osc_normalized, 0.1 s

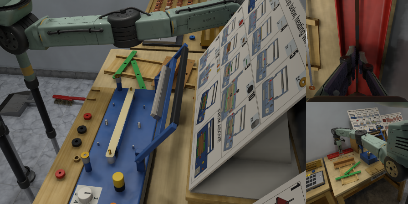R 928 81 39, 0 0 -100, 100 -2 0, 5. Base. Camera 793 -821 660, -13 76 -64, 99 14 -4

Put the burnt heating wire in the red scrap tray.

[-0.001, 0.001, -0.017, 0.000, 0.000, 0.000, 1.00, 0.000, 0.000, 0.000]
